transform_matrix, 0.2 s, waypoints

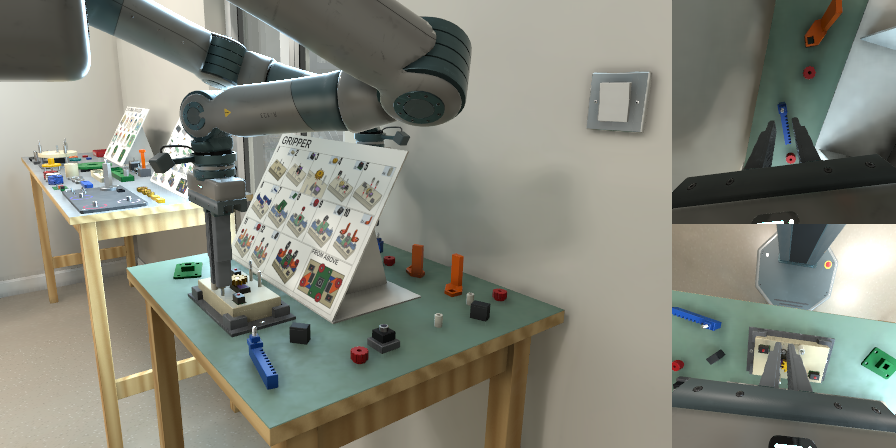R 296 -35 68, 0 -1 -100, 1 100 -1, 11. L 713 108 67, 0 -1 -100, -92 -39 0, 30. Base. Camera -1 -801 367, 55 80 -25, 83 -56 0
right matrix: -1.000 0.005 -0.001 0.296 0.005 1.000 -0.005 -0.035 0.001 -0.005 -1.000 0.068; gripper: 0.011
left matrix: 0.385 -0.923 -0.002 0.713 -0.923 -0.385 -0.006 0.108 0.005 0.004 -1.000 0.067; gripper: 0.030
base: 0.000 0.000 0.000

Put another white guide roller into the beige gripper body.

right matrix: -1.000 0.005 -0.003 0.296 0.005 1.000 -0.006 -0.035 0.003 -0.006 -1.000 0.062; gripper: 0.007
left matrix: 0.385 -0.923 -0.002 0.712 -0.923 -0.385 -0.006 0.109 0.005 0.004 -1.000 0.067
